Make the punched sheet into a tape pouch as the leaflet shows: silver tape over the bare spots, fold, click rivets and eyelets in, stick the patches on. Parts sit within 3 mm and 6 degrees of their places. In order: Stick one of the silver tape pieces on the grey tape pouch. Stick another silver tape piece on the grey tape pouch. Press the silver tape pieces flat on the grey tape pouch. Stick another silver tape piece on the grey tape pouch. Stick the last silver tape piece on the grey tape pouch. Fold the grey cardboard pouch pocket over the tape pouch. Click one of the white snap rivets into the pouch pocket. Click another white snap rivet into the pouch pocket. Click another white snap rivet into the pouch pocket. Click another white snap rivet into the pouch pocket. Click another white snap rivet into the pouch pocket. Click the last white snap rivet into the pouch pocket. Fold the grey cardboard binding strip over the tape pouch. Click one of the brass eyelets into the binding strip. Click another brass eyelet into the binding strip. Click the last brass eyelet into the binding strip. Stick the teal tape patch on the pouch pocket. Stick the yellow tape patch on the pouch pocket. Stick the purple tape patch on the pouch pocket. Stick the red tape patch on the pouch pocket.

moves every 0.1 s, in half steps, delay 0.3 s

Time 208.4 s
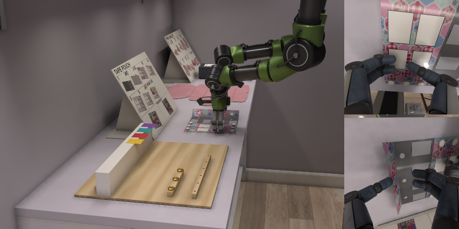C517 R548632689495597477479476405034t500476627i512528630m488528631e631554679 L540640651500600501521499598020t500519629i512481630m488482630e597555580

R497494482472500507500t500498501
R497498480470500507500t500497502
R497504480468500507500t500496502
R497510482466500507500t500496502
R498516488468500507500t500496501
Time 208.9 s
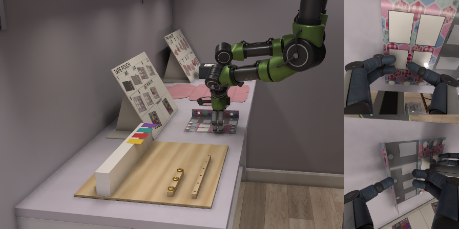C517 R547630685491590458481457412034t500476628i512528630m488528631e633554680 L540640651500600501522499598021t500520630i512481630m488482630e597555580

R500520494468500507500t500497501
R500522500474500505500t500497501
R500522502484500503500
R500520502
R502516500
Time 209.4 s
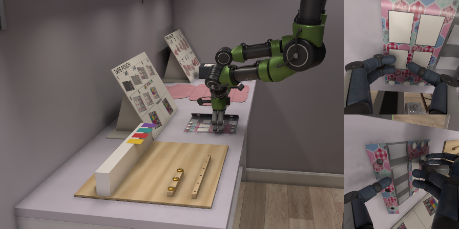C517 R547632681486577438484436425038t500472629i512528630m488528631e632554682 L540640651500600501522499598021t500520630i512481630m488482630e597555580

R502512500t500497501
hold
R502506498498500500500t500495502 Lt500510505
Rt500493503
hold
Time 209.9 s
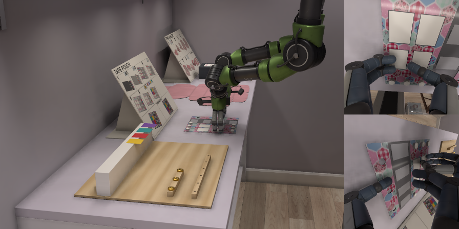C517 R547635681485572433485431429037t500474628i512528630m488528631e630554683 L540640651500600501522499598021t500520630i512481630m488482630e597555580

Rt500492503
hold
Rt500491504
Rt500491504 L504506500
Rt500490504 L504500500
L504490500
Rt500489504 L502478500
L500456494t500504502
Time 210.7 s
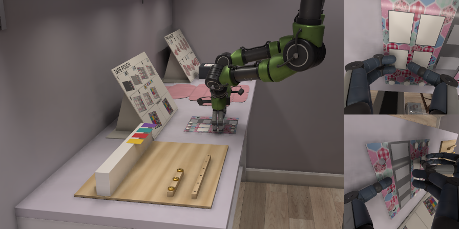C517 R547635681485572433485431429037t500473628i512528630m488528631e630554683 L540640651500600501522499598021t500520630i512481630m488482630e597555580

L494432486500498500500t500496498
Rt500488504 L483426451500494500500t500492496
L467438405500490500500t500492496
Rt500487504 L452458366498488500500
Rt500487505 L445474346498486500500
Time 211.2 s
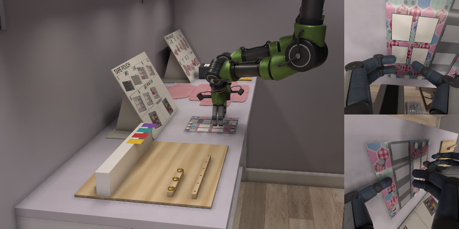C517 R547635681485572433484431429037t500473628i512528630m488528631e630554683 L540633650500600500521500598029t500528634i512481630m488482630e599555578

Rt500486505 L443484342498486500500
R502508500 L443488340498486500500
L445488340498486500500
Rt500486504 L443488340498486500500
L441486340498486500500
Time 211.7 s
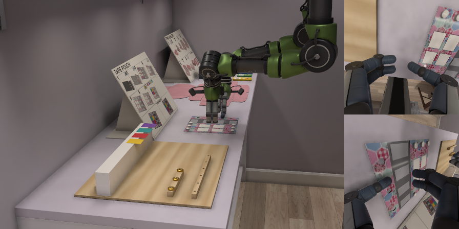C517 R546635681485572433484431429038t500472629i512528630m488528631e630554683 L530623624500600501513499599021t500520630i512481630m488482630e607555575

L441488340496488500500
L441488340496488500500
Rt500485504 L441486340496488500500
L441488340498486500500
L443490342498486500500
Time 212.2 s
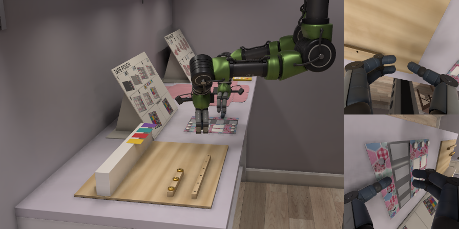C517 R546635681485572433484431429038t500472629i512528630m488528631e630554683 L517620589500600501502499600021t500520630i512481630m488482630e602555578

L450506358498488500500
Rt500484504 L460530387498490500500
L474550427496492500500
L487558464
L496552488
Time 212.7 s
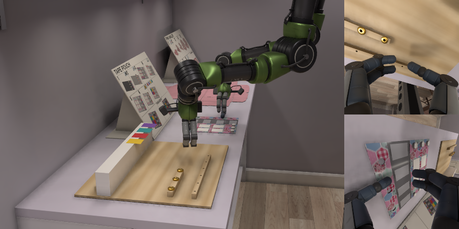C517 R546635681485573433484431429038t500472629i512528630m488528631e630554683 L505619555500600501492499600021t500520630i512481630m488482630e585554571

L500542498
Rt500484504 L500532502
L500526502
L500518502
L500514502
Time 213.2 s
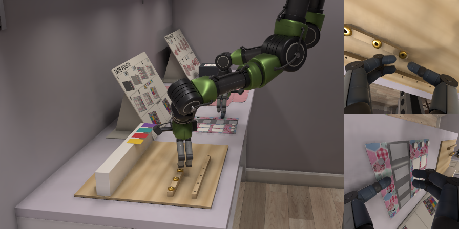C517 R546635681485573433484431429039t500472629i512528630m488528631e630554683 L502630545500600500489500599021t500520630i512481630m488482630e577552566

hold
hold
Rt500483504 L502500502
hold
hold
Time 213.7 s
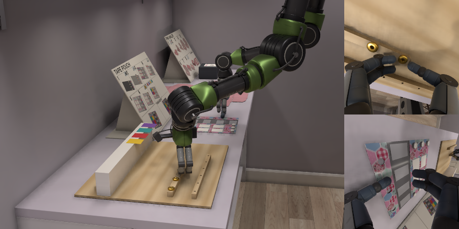C517 R546635681485573433484431429039t500472629i512528630m488528631e630554683 L501634545500600500489500599021t500520630i512481630m488482630e576551566

hold
hold
hold
L500498504
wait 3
Rt500483504 L500498502t500494499i500505500m500505500
L498498504
Lt500495500i500505500m500505500
Lt500495500i500505500m500505500
Lt500495500i500502500m500505500
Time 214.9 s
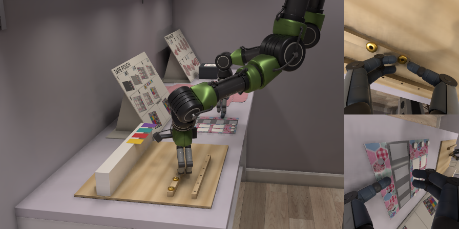C517 R546635681485573433484431429039t500471629i512528630m488528631e630554683 L501634545500600499489501599016t500517629i512484631m488484630e576551566

Lt500501500i500499500m500505500
Li500500499m500505500
Lm500505500
Lt500498499i500501499m500500499
Lt500495498i500503499m500500499
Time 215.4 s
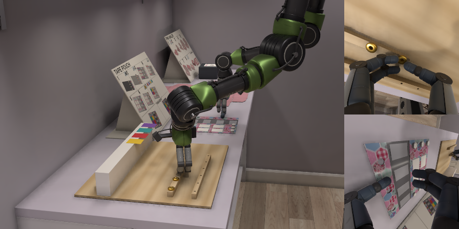C517 R546635681485573433484431429039t500471629i512528630m488528631e630554683 L501634545500600499489500599007t500513630i512486631m488491630e576551566

hold
Lt500497499
Rt500482504
Lt500499500i500502499m500499500
L502498502
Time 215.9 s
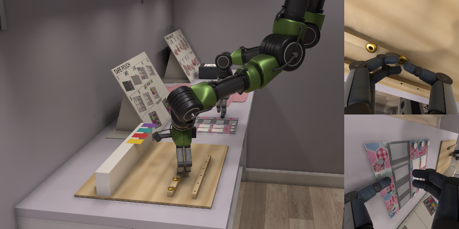C517 R546635681485573433484431429039t500471629i512528630m488528631e630554683 L501634545500600500489500599005t500512628i512486631m488493630e576551566

L502494502
L502484502
L502470504
L503448518
L507434540500502500500
L513442588500506500500
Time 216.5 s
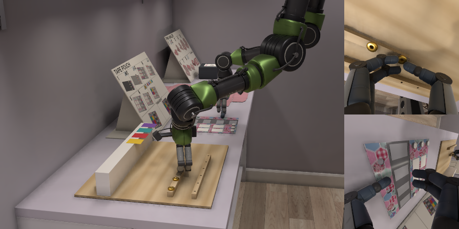C517 R546635681485573433484431429039t500471629i512528630m488528631e630554683 L501633545500600499489501599005t500512629i512486630m488493630e576552566

Rt500483504 L520462635500510500500
L527484669500510500500t500498499i500503499m500501500
L528496679502510500500
L530500679502510500500
L530502679502512500500t500497498m500501499
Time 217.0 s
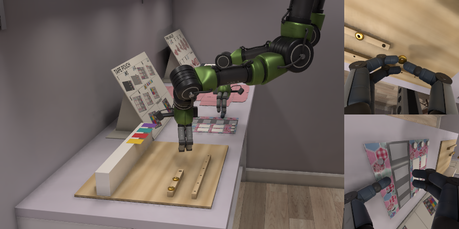C517 R546635681485573433484431429039t500471629i512528630m488528631e630554683 L503622562500600499493501600005t500512629i512486630m488493630e584554572

L530500679502512500500i500504498
L528502679502512500500
L528500679502510500500m500501500
L528502679502510500500
L528500681502510500500
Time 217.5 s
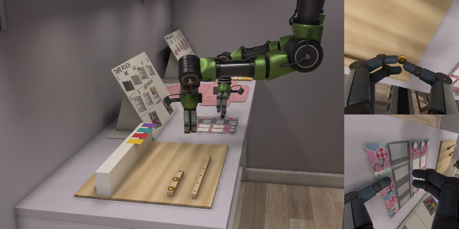C517 R546635681485573433484431429039t500471629i512528630m488528631e630554683 L510622600500600499501501600004t500511629i512486631m488494629e595555578

L528502681502512500500
L528500681504512500500
L528502679504512500500
L528500679502510500500
Rt500483505 L526502679502510500500
